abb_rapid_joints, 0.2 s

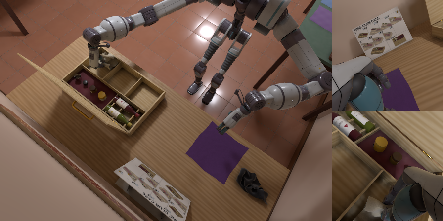R joints 75 38 -17 56 42 -94 -17, 813 -566 914, -43 -6 -90, 89 13 -43, 0, tips 21 44 154, 31 64 155, 5 62 155. L joints 82 70 -62 113 59 -60 48, 708 333 994, 0 -14 -99, -100 1 0, 50, tips 21 -23 153, 30 -93 154, 6 -93 155. Torso joints 480. Base. Camera 1326 247 2197, -36 -18 -91, -60 80 8
T_ROB_R: MoveAbsJ [74.9,38.0,-16.9,55.9,41.5,-94.2,-17.0], vmax, fine, tool0;
T_ROB_R: g_MoveTo 0.0;
T_ROB_R: Set_thumb [21.3,44.3,154.3];
T_ROB_R: Set_index [30.5,63.6,155.3];
T_ROB_R: Set_middle [5.1,61.9,155.0];
T_ROB_L: MoveAbsJ [82.0,69.7,-62.4,113.5,59.0,-60.2,48.3], vmax, fine, tool0;
T_ROB_L: g_MoveTo 49.9;
T_ROB_L: Set_thumb [21.1,-22.8,153.1];
T_ROB_L: Set_index [29.8,-93.0,154.5];
T_ROB_L: Set_middle [5.7,-93.3,154.5];
Set_torso [479.9];
Set_base [0.0,0.0,0.0];

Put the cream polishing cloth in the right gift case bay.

T_ROB_R: MoveAbsJ [75.8,37.1,-16.8,53.7,39.9,-92.1,-14.1], vmax, fine, tool0;
T_ROB_R: Set_thumb [22.6,59.2,150.0];
T_ROB_R: Set_index [29.3,53.5,151.4];
T_ROB_R: Set_middle [5.6,57.8,153.1];
T_ROB_L: g_MoveTo 50.2;
T_ROB_L: Set_thumb [21.2,-22.5,153.1];
T_ROB_L: Set_index [29.7,-93.0,154.4];
T_ROB_L: Set_middle [5.7,-93.1,154.5];
Set_base [-0.1,0.0,0.0];
